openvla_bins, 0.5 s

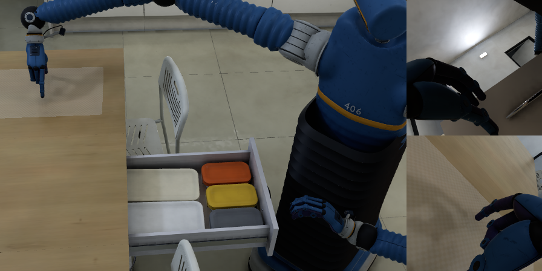R -590 -197 1996, -5 73 69, 12 69 -72, 85, tips 15 -27 138, 15 111 142, 6 34 80, -9 31 71. L 298 246 1739, -94 3 35, 25 75 61, 35, tips 15 -16 144, 23 -67 142, 6 -67 142, -10 -67 138. Camera 1431, 5 -73 -69

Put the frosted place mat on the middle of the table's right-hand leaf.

136 99 102 128 128 128 187 128 128 128 128 128 128 128 128 128 128 128 128 128 128 128 128 128 128 79 128 128 128 128 128 128 128 128 128 128 128 128
